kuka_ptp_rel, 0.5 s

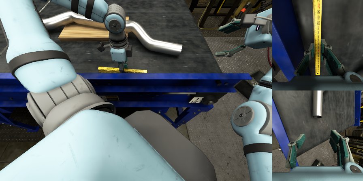R joints 74 -22 63 20 -104 84, 557 83 176, 33 58 -75, 69 40 61, 78. L joints -14 120 131 103 -60 -9, 278 349 28, 0 1 -100, 77 64 0, 16. Torso joints 269. Camera 68 49 435, 37 37 -85, 71 -71 0

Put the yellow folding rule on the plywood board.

R: PTP_REL {A1 -0.04, A2 0.02, A3 0.10, A4 0.02, A5 -0.06, A6 0.01}
L: PTP_REL {A1 6.98, A2 2.72, A3 -1.19, A4 7.96, A5 -4.05, A6 -4.29}
L: GRIP(0.2)
